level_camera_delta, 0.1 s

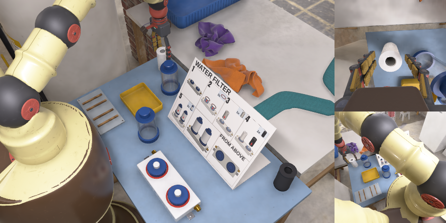R -88 1031 1154, 0 100 0, 56 0 -83, 78. Camera 1134, -5 79 61, 100 6 0

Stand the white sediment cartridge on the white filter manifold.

R500500500500500500470
